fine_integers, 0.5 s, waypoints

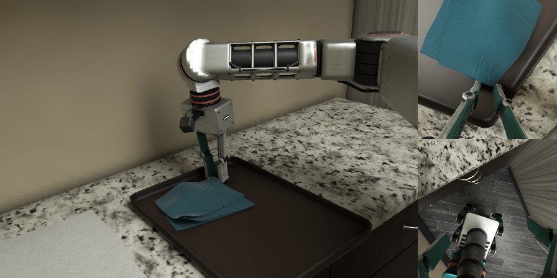R 418 28 1159, 0 0 -100, 51 -86 0, 144. L 471 649 946, 10 -6 -99, 51 86 0, 26. Camera -339 528 1376, 91 15 -39, 14 -99 -5
41751,2829,115871,-30273,-8339,-6,14389,47131,64851,94551,8088,29198,-543,2556

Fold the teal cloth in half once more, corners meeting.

41789,2867,115864,-30278,-8339,-1,14393,47417,65192,94248,7385,29355,-425,2497
